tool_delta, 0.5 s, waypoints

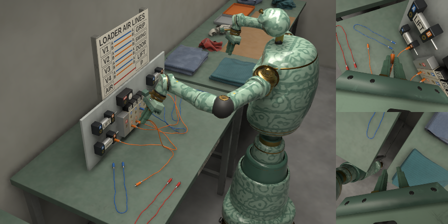R 396 1010 2135, -20 98 -7, -32 0 95, 26. L -106 992 1367, -52 82 -24, -42 0 91, 10. Base. Camera 1234, 1 57 82, 100 -1 0

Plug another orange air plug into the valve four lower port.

R500501499500500500500 L415610452468499546496 B500500500
